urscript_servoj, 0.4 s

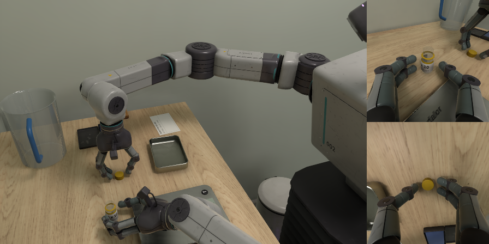R joints 104 39 -89 65 -90 93 -148, 690 -251 23, 0 0 -100, 99 -10 0, 36, tips 0 -27 145, 12 26 147, -12 26 146. L joints 92 28 -87 91 -148 28 -37, 720 -91 31, 71 -61 -34, -65 -76 0, 44, tips 0 31 145, 12 -31 146, -12 -31 146. Torso joints 180. Camera 740 500 676, -26 -79 -55, -95 31 0
servoj([1.8111, 0.6721, -1.5472, 1.1297, -1.5709, 1.6148, -2.5801]) # right
rq_move(183) # right
set_thumb([0.000, -0.027, 0.145]) # right
set_index([0.012, 0.026, 0.147]) # right
set_middle([-0.012, 0.026, 0.146]) # right
servoj([1.6066, 0.4849, -1.5261, 1.5868, -2.5879, 0.4937, -0.6378]) # left
rq_move(166) # left
set_thumb([0.000, 0.031, 0.145]) # left
set_index([0.012, -0.031, 0.146]) # left
set_middle([-0.012, -0.031, 0.146]) # left
set_torso([0.180])

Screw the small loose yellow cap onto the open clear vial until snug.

servoj([1.8014, 0.6748, -1.5491, 1.1328, -1.5740, 1.6027, -2.5794]) # right
rq_move(182) # right
set_thumb([0.000, -0.027, 0.146]) # right
set_middle([-0.012, 0.026, 0.147]) # right
servoj([1.6043, 0.4533, -1.5301, 1.5385, -2.5845, 0.4775, -0.6458]) # left
rq_move(164) # left
